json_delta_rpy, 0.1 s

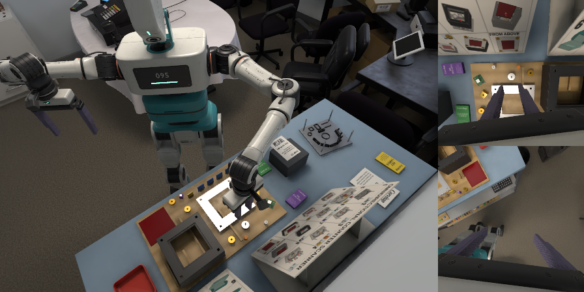R 330 -305 306, 0 0 -100, -1 -100 0, 128. L 562 271 114, -1 0 -100, 67 -74 -1, 40. Base. Camera 929 248 930, -62 -6 -78, 0 100 -7

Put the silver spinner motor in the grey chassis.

{"left": {"position": {"x": 2.5, "y": 1.7, "z": -12.1}, "rotation": {"roll": 0.1, "pitch": 0.1, "yaw": 0.3}}}
